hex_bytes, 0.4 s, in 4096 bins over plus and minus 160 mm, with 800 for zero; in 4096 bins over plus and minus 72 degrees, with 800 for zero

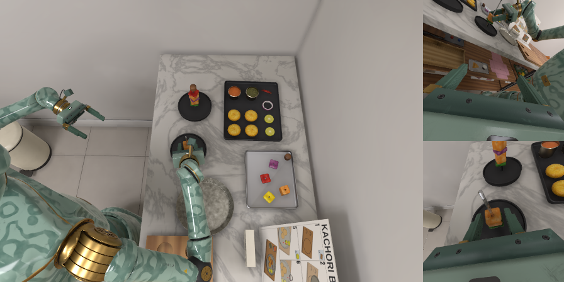R -86 966 400, -12 63 77, 99 0 15, 47. L -474 971 484, 84 33 -43, -30 -39 -87, 110. Base. Camera 1039, 1 92 40, 100 -1 0

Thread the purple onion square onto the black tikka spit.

7D28BF5657D2800824921800800800800800800000800800800
